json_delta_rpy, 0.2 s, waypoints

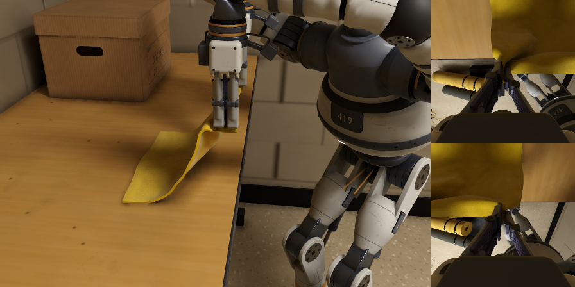R 296 -158 183, 0 0 -100, -71 -70 0, 6. L 453 -1 180, 0 0 -100, -71 -70 0, 4. Camera 901 547 494, -54 -70 -46, -79 61 0

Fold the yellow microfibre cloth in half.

{"right": {"position": {"x": -1.2, "y": 0.7, "z": 2.6}, "rotation": {"roll": 0.0, "pitch": 0.1, "yaw": 0.0}, "grip": 0.03}, "left": {"position": {"x": -0.8, "y": 0.6, "z": 4.0}, "rotation": {"roll": 0.0, "pitch": 0.0, "yaw": 0.5}, "grip": 0.02}}
